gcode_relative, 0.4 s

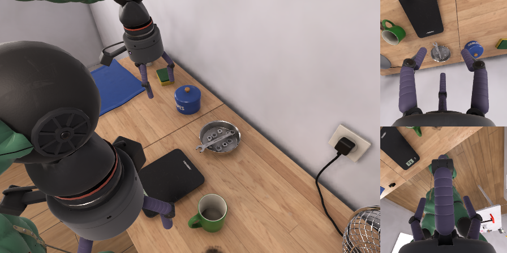R 426 -255 390, 0 0 -100, 0 -100 0, 102. L 650 71 328, 7 -2 -100, -23 97 -4, 76. Camera 444 -408 738, 35 55 -76, 81 -58 -4

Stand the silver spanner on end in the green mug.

T1 G91 G1 X-0.5 Y-0.1 Z0.1
T2 G91 G1 X32.3 Y-33.0 Z-79.6 A-3.3 B-4.6 C14.9 S50.6
